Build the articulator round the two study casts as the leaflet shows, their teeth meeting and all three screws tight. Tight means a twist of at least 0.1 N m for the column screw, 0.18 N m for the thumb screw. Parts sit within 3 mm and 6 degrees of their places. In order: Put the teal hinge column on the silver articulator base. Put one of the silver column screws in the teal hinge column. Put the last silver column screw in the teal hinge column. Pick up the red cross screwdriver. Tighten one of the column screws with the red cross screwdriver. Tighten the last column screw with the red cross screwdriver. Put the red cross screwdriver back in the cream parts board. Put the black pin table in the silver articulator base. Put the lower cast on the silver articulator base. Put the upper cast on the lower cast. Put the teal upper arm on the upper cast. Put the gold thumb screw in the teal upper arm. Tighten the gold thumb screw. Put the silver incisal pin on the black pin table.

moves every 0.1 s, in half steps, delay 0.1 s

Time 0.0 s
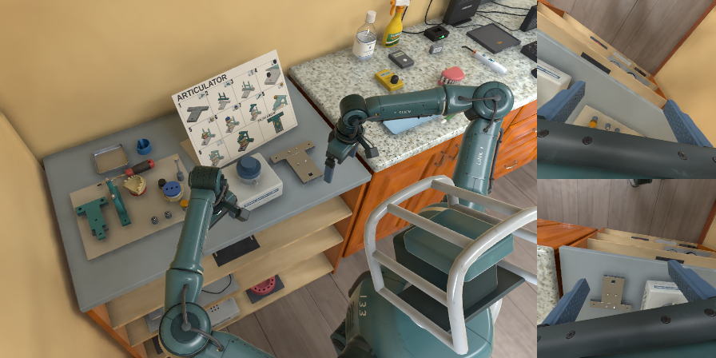C553 R553719424500600500436500423110e627654421 L470723375500600500436500423110e466677301

hold
R500494500 L500494500
R500480500e500482500 L500480500e500482500
R500466500e500464500 L500464500e500464500
R500460500e500456500 L500460500e500456500
R502468499e501464502 L502468499e500464500
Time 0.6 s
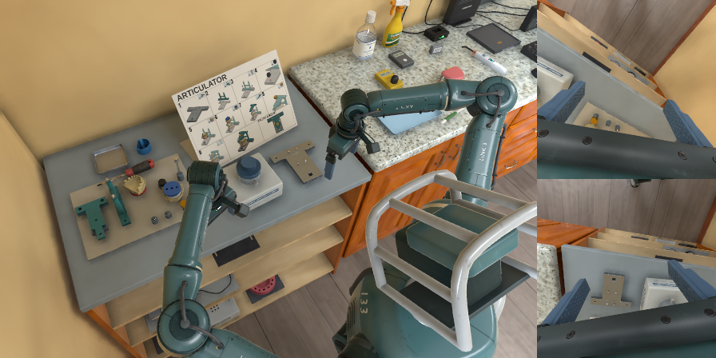C553 R553713424500600500436500423110e627648421 L470717375500600500436500423110e466671301

R500482500e501480502 L500482500
hold
hold
hold
hold
B500500499
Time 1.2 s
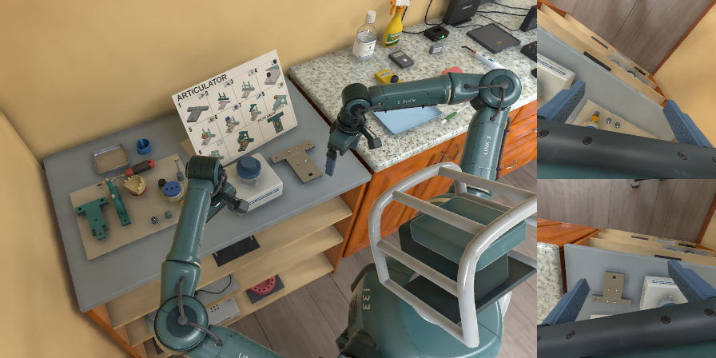C553 R553711424500600500436500423110e627646421 L470715375501600500436500423110e466669301

B502501494
B505502485
B508503475
B510504466
B512506458
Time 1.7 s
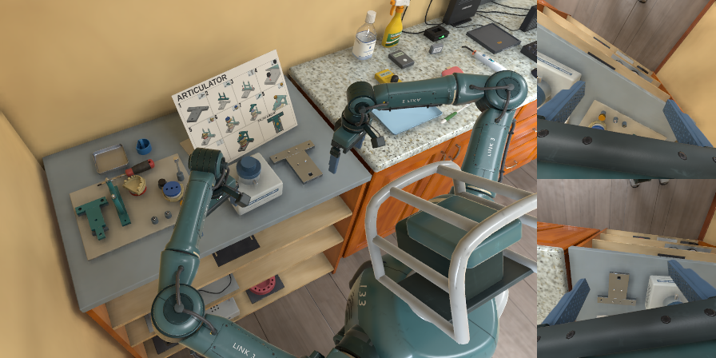C553 R557711427500600500431500427110e632646419 L471715383500600500431500427110e463669309

B515507450
B517508442
B519508436
B521508431
B523509426
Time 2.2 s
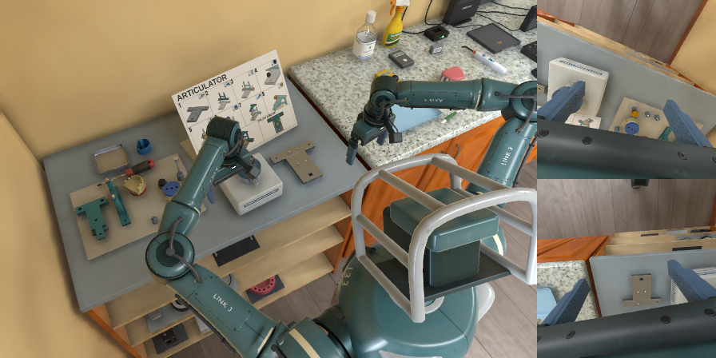C553 R574711432500600500418500443110e645646409 L481715408500600499417500444110e456669338

B524509421
B525510418
B525510416
B526510415
B526510414
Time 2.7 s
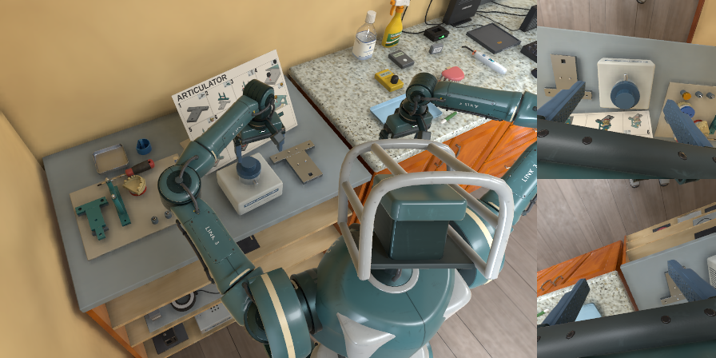C553 R598711434500600500405500470110e659646391 L502715438500600499404500471110e458669378

B526510416
B525510418
B524509421
B522509425
L502500499 B521508430
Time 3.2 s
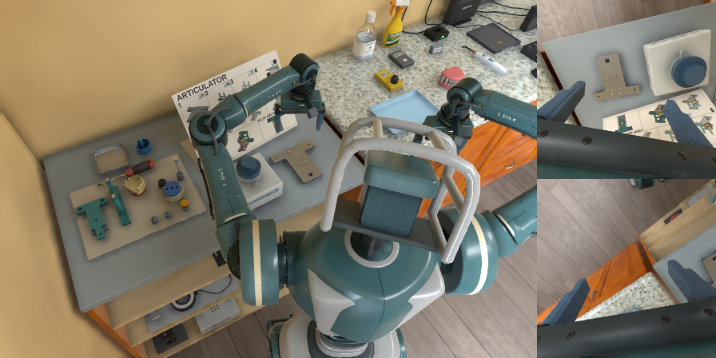C553 R621711429500600500400500499110e667646369 L530715461500600499400500500110e471669417

B519508435
B517507442
B515507450
B513506457
B510505465
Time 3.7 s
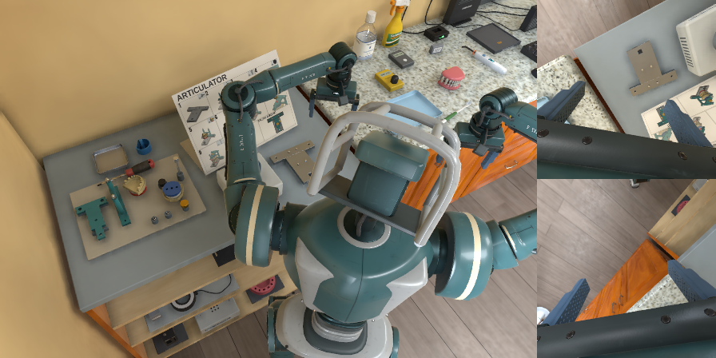C553 R636711421500600500402500520110e668646354 L554715471500600499402500520110e486669440

B508503474
B505502484
hold
hold
hold
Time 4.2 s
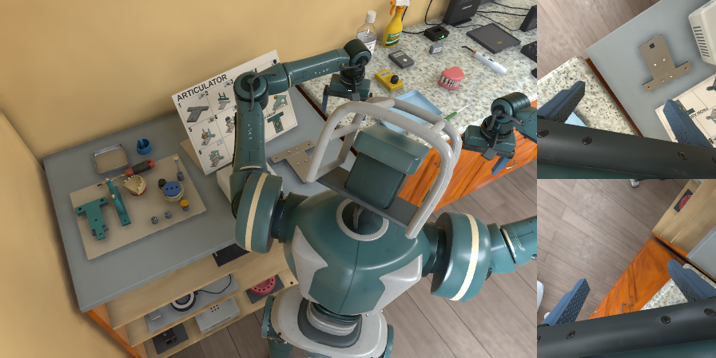C553 R640711419500600500403500525110e668646350 L560715473500600499403500525110e491669445

hold
hold
L480502497500492500500
L458504493500480500500
L426506490500466500500
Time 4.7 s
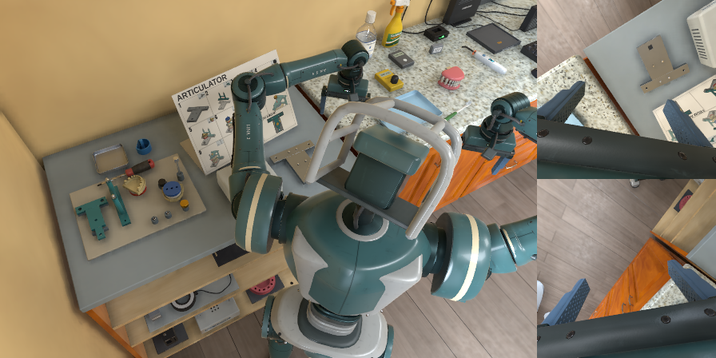C553 R640711419500600500403500525110e668646350 L556715472500600500402500519110e486669445

L402506485500454500500
L383510478500446500500
L372512475500440500500
L368514474498438501500e379508450
L366514476498438501500
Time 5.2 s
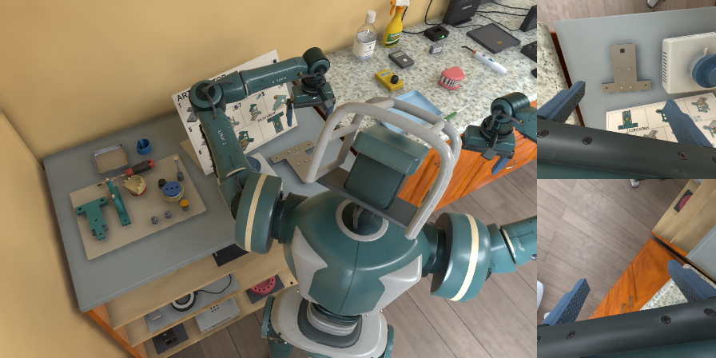C553 R639711419500600500403500525110e668646350 L526718467501600500404501471110e457671436

L366514476498438501500
L366512474498436501500
L366512474498436501500
L366512476501438502500
L367512478501438502500
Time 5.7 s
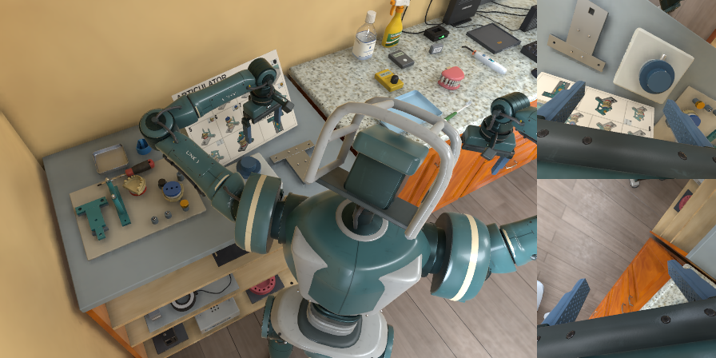C553 R639711419500600500403500525110e668646350 L492722460501600500435501424110e431679416

L367510480498438501500
L367510480498438501500
L367510478499438502500
L365510479501438502500
L365510481500438500500
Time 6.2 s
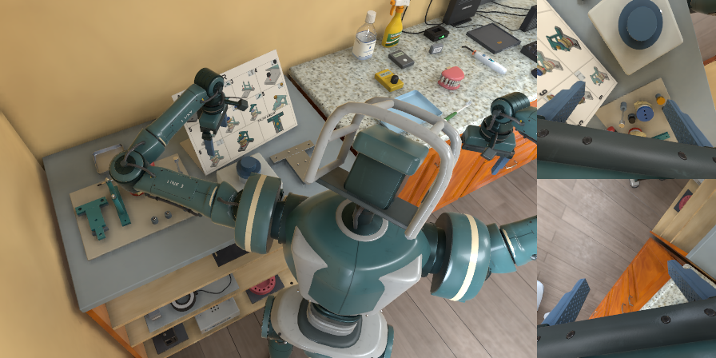C553 R639711419500600500403500525110e668646350 L457724454501600500487501401110e419690392

L367510478500438500500e486534431
L369508478499438502500e490530443
L380510481499442502500e495528454
L395512482499450502500e497514468
L422508489501464502500e497498476
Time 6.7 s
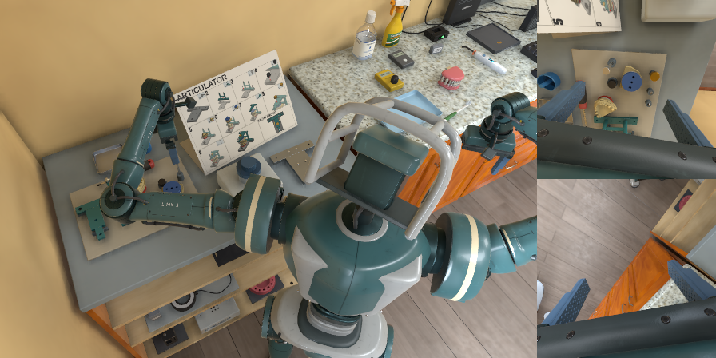C553 R639710419500600500403500525110e668646350 L425727448501600500539500408110e417697377

L448506492501476502500
L476500496501488502500
hold
L501500502500500500500
L501500502
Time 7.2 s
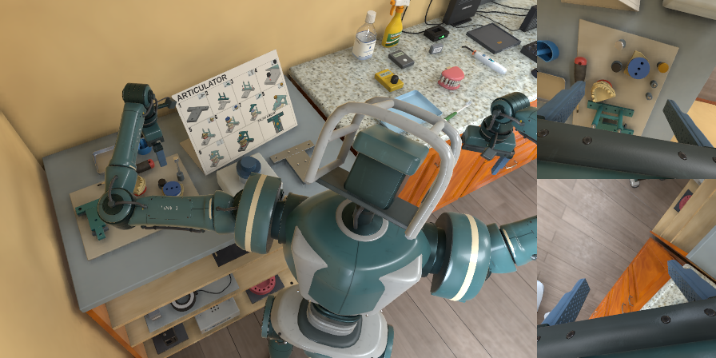C553 R640711419500600500403500525110e668646350 L418728447501600500549500413110e416696375

hold
L500498500500498500500
L498492501500492500500
L496486499500480500500e499492498
L489490497500456500500e498486494
L481500491500434500500e498488486
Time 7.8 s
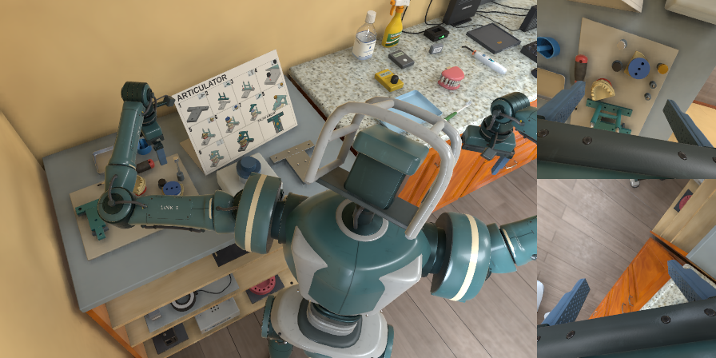C553 R639711419500600500403500525110e668645350 L417726447501600501558500419110e416694375

L465512485500418500500
L451516481500408500500
L448520480500404500500e499492473
L451522481500404500500
L455522482500406500500
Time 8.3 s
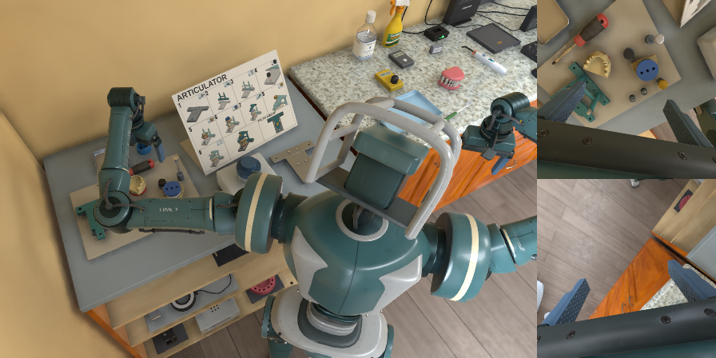C553 R639711419500600500403500525110e668646350 L407729442500600501599500483110e416692369

L458520483501406502500
L458520483501404502500e501504487
L460520483500404500500e501504487
L460520483500404500500e501506489
L459518481500406500500e501504489
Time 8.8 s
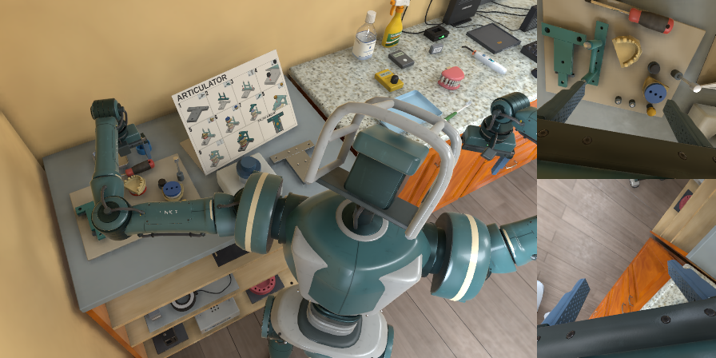C553 R639711419500600500403500525110e668646350 L395735437500600501577500564110e416693366

L455518480500406500500e500504494
L451520481500406500500e501504496
L451524481500404500500e501504496
L453526482500406500500e500500500
L463524486500412500500e501502498
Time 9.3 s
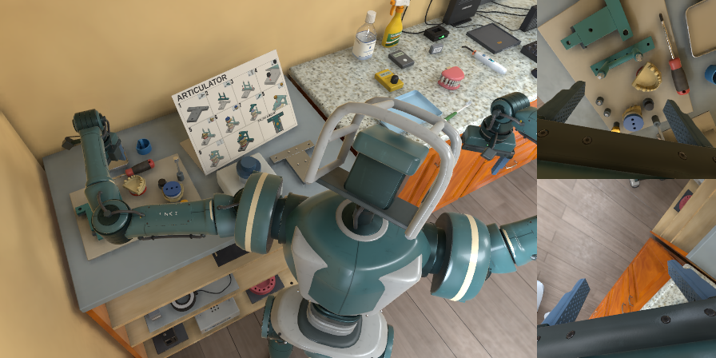C553 R639711419500600500403500525110e668646350 L383740432500600500501500600110e416694365

L474520491500424500500e501506502
L486522494500448500500e500504500
L493522498498472501500e501502502
L498516499
L501506502501498502500
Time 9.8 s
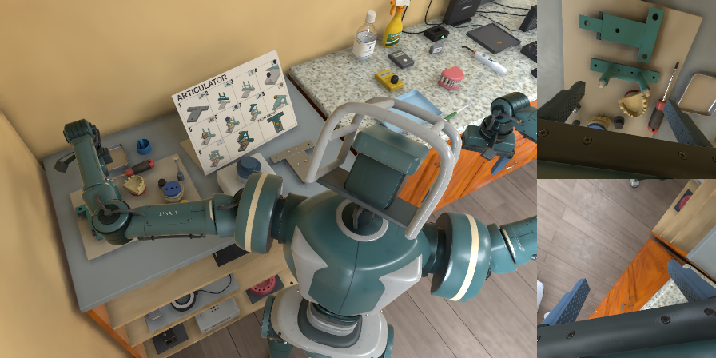C553 R639711419500600500403500525110e668646350 L378746429500600499453500588110e416695365

hold
hold
L501514498499502498500
L505530494
L505546494
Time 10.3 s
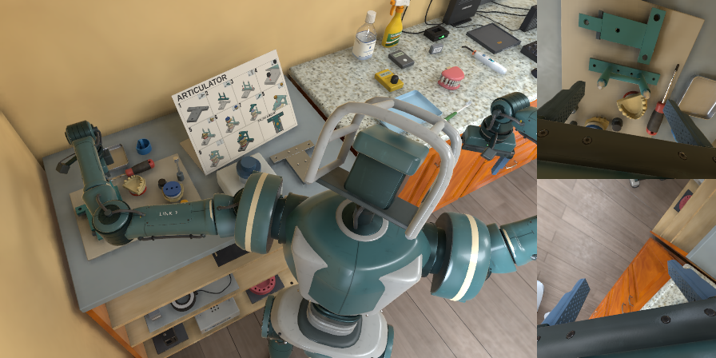C553 R640711419500600500403500525110e668646350 L379748429500600500453500588110e416695365

L504554499
L502548501
L500536500
L499518498
L500506500
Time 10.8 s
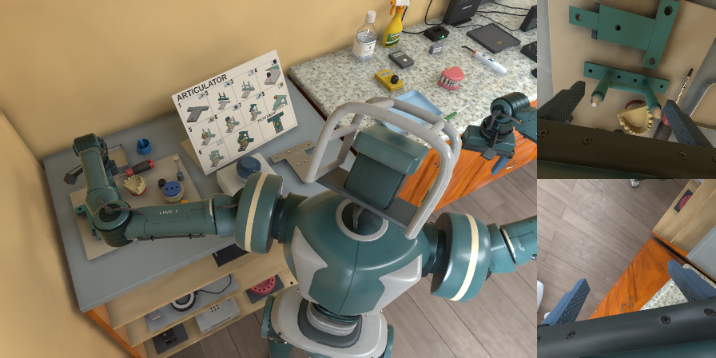C553 R639711419500600500403500525110e668646350 L379760429500600499453500588110e416695365

hold
L500500500
hold
L500504500
L498506501
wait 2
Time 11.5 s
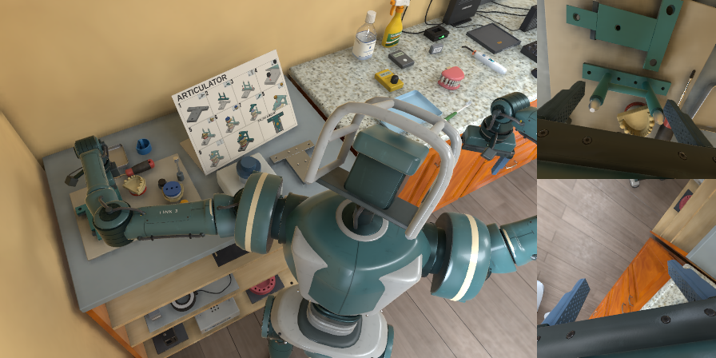C553 R639711419500600500403500525110e668646350 L379761429500600500453500588110e416695365

hold
L500500500501500502460
L500502500501498502460
L500502500500498500460
L500500500500500500460
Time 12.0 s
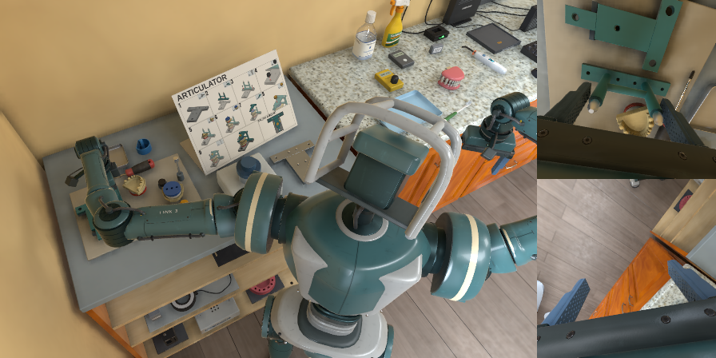C553 R639711419500600500403500525110e668646350 L379761429499600500453500588088e416695365

L500500500500502500460
L500500500500500500490
L500488500500500500490
L500470500500500500490e501504496
L500440500e499502498
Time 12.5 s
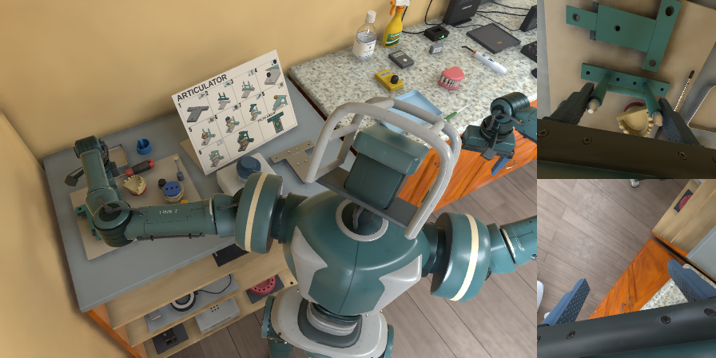C553 R639711419500600500403500525110e668646350 L379758429499600500453500588088e416695364

L501408502e501494496
L504384501e499486502
L511372501
L527376509500506500500e497470511
Re499500498 L559394525500518500500e499454511
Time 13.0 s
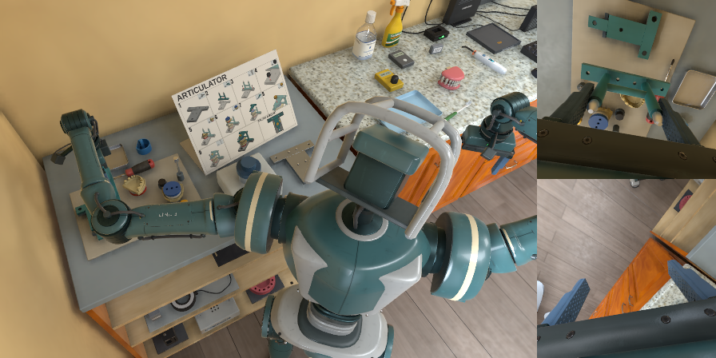C553 R639711419500600500403500525110e668646350 L381730430499600500454500589088e416692365

L592426538500530500500e500448508
L615464546500536500500e502450508
L624492547499538498500e502470514
L628504548499540498500e500496529
L630502552499540498500e500506544
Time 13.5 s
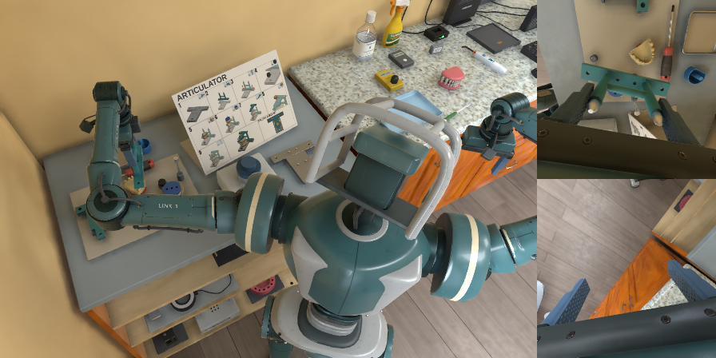C553 R639711419500600500403500525110e668646350 L410720441499600500484500599088e416683369

L628500555500540500500e501514562
L626500555500540500500e505520576
L626498553501540498500
L625500551499538498500
L627500551500538500500
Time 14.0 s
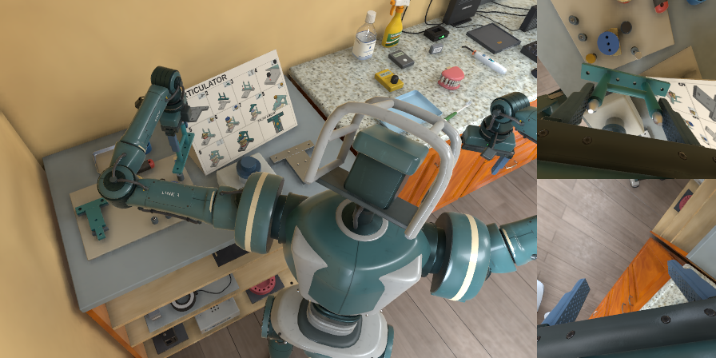C553 R639711419500600500403500525110e668646350 L442721456499600500520500598088e418687389

L626500553500538500500
L622500554500540500500
L624498554499540498500e555514603
L627500551502538499500e564510598
L630500548502538499500e571496594
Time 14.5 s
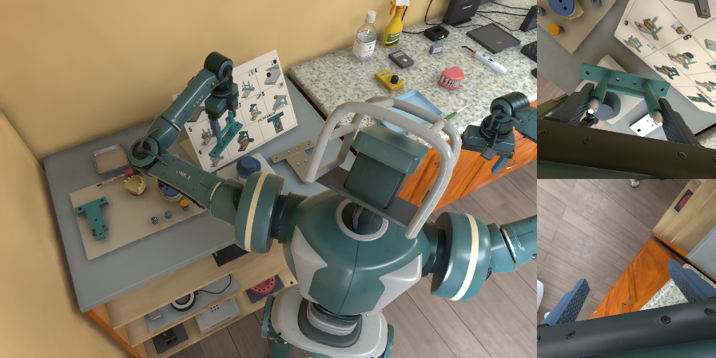C553 R639711419500600500403500525110e668645350 L475721470499600500553501585088e431692416

L628500546500538500500e575482587
Re498496501 L627496549499538498500e580466577
L625500549500540500500e589468570
L623512550502540499500e596484564
L621528550502542499500
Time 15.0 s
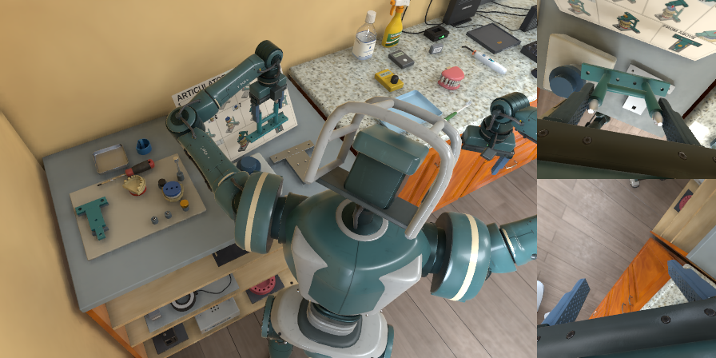C553 R639711419500600500403500525110e668645350 L508722484499600500579501561088e453686437

L600560542500534500500
L564596525500518500500
L529616513
L509614504
L502592499
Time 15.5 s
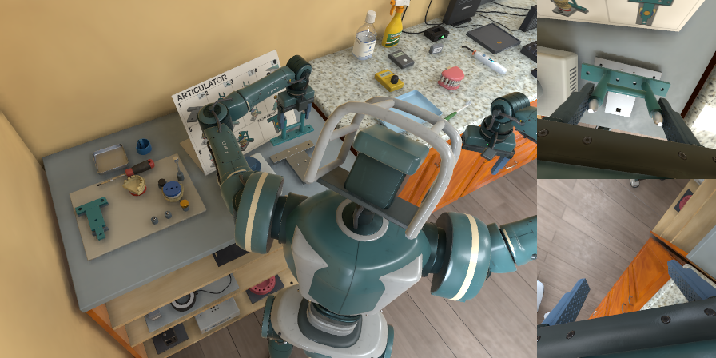C553 R639711419500600500403500525110e668645350 L523745490499600500588501548088e466695443

L500566500
L498538501
L498516501
hold
hold
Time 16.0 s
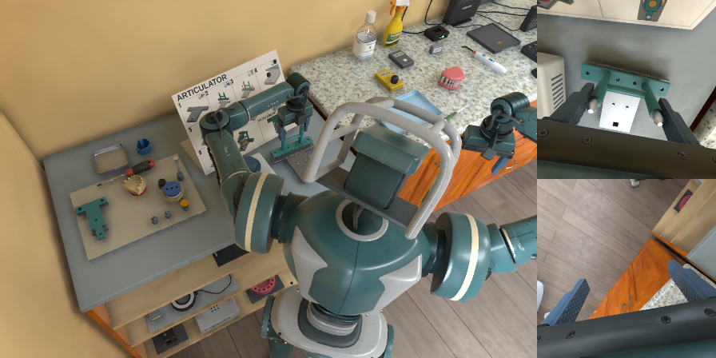C553 R639711419500600500403500525110e668645350 L523755490499600500588501548088e466699442

hold
L501500498
L505502496
L507504494
L509506495
L505508496
L502510499
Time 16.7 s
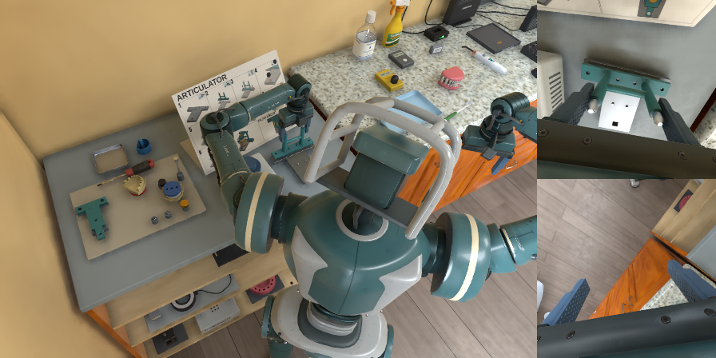C553 R639711419500600500403500525110e668645350 L525756489499600500588501548088e467700443

L500512500
L500512500
L502512499
L502510499
hold
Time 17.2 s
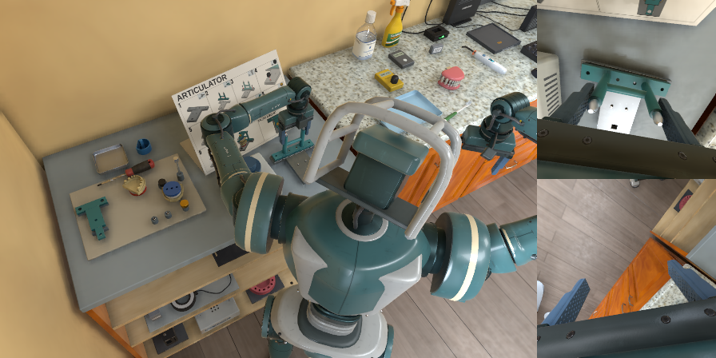C553 R639711419500600500403500525110e668645350 L524758490499600501588500548088e467701442

hold
L501500502500500500500
hold
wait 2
L500498500
hold
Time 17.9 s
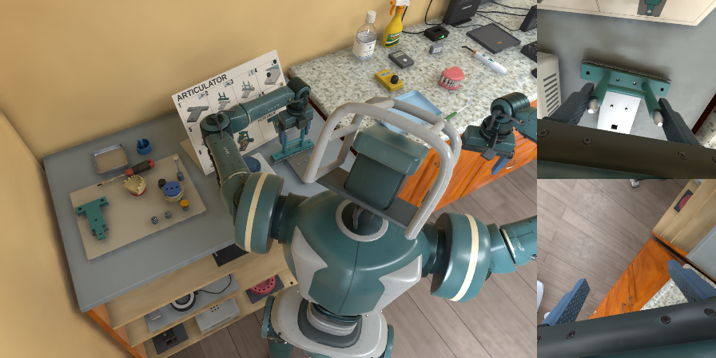C553 R640711419500600500403500525110e668645350 L524758490499600501588500548088e466701442

hold
hold
L500498500500500500514
L500500500
hold
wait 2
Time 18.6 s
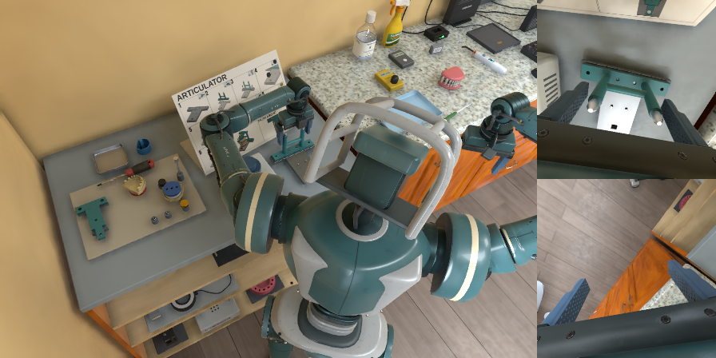C553 R639711419500600500403500525110e668645350 L524758490499600501588500548102e466701442

L500492500
L502478499
L499450498
L497422497
L497426497
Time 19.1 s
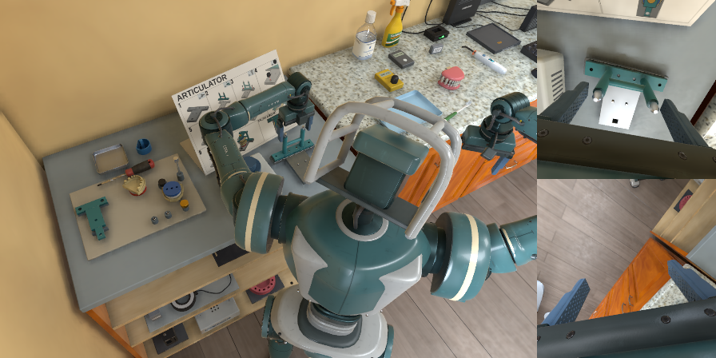C553 R639711419500600500403500525110e668645350 L524749489499600501588500548102e466697443

L499464498
L500494500
hold
L500500500498500501460
L493494498500498500460
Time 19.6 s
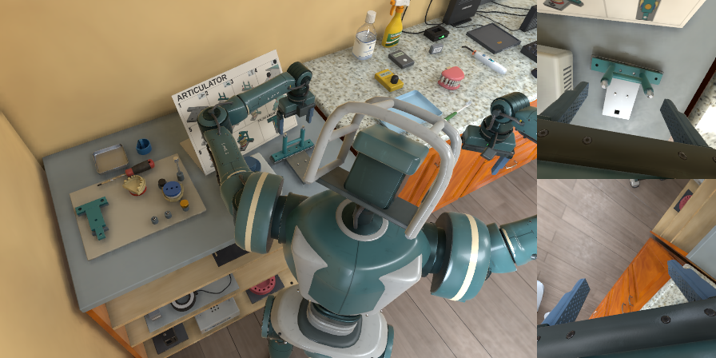C553 R639711419500600500403500525110e668645350 L524744489499600500588500548102e466695443

L484488494501494502460
L458490485501490502500
L432498474500486500500
L406508463500484500460
L389514455501482502460
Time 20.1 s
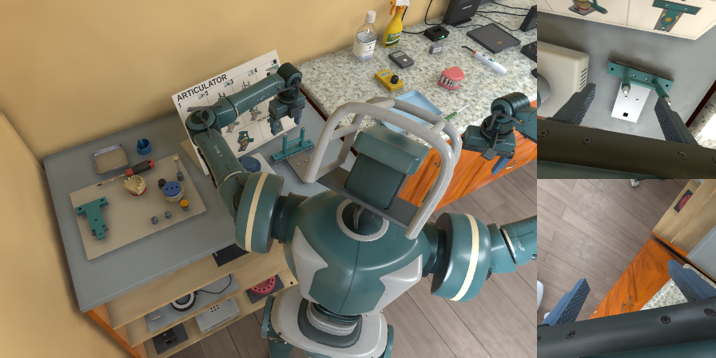C553 R640711419500600500403500525110e668645350 L511743484498600501582501557075e453695437

L382518453502480501460
L382518453502478501460
L382518451501478502462
L383518446501478502500
L383518442501478502500
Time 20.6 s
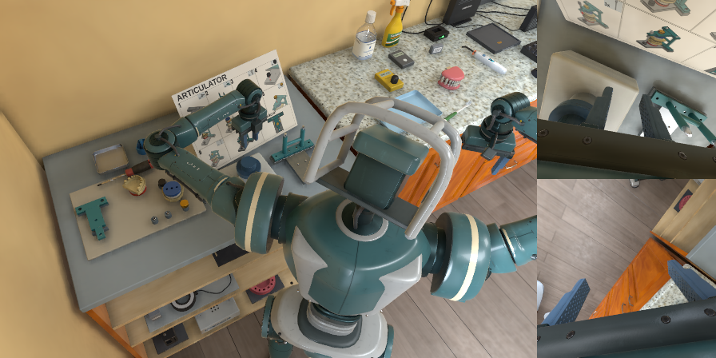C553 R639711419500600500403500525110e668645350 L480748470497600503570500571030e430694415

L384516438501476502500
L389516432501476502500
L394514429501478502500
L399512423501478504500
L401514418499478504500e479472390
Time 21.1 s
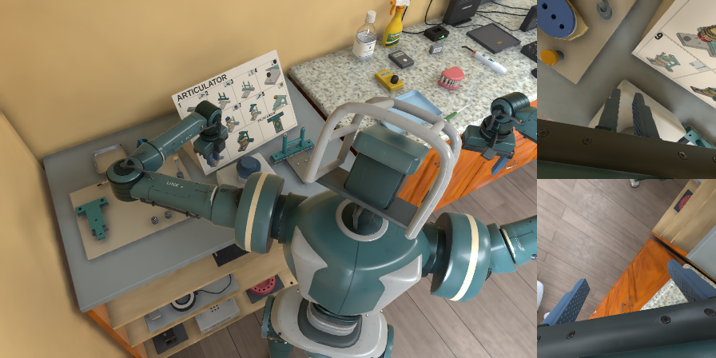C553 R639711419500600500403500525110e668645350 L452751452494600503554500584019e418687385

L403516416499478502500e488474387
L405516415501478502500e497474388
L406518413501478502500e506472390
L408522412501478502500e514472396
L422538425501482502500e515482423
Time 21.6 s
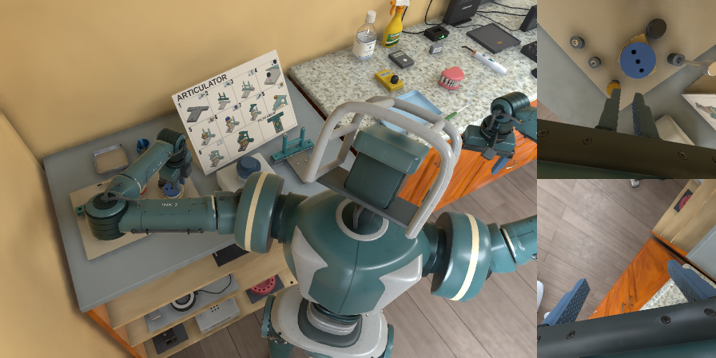C553 R639711419500600500403500525110e668645350 L427756428492600502536501593019e418680357

L446556449501486502500e508492462
L469562473501492502500e501500496
L489550491e498504513
L499532498e497506511
hold
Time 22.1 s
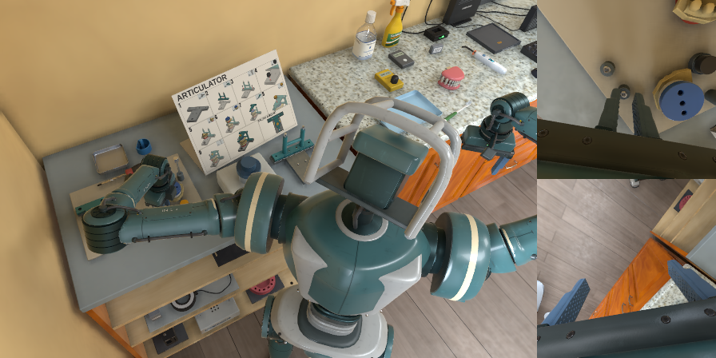C553 R639711419500600500403500525110e668645350 L420768421491600502529501596019e419680353

L500502500
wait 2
L501502498
L503504497
L505506494
L505508494
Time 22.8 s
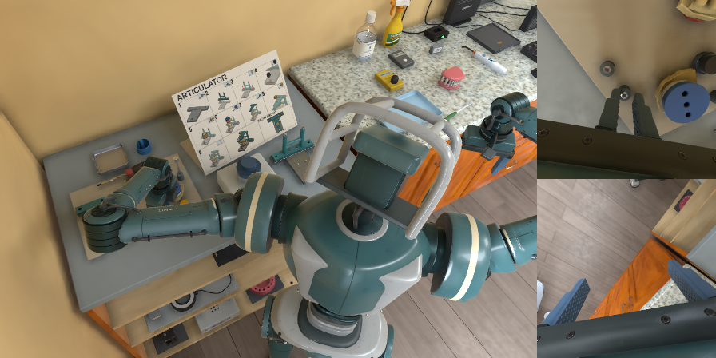C553 R639711419500600500403500525110e668645350 L420770421491600502529500596019e419680353

L503510497
L502512499
L500512500
L499512498
L499512498
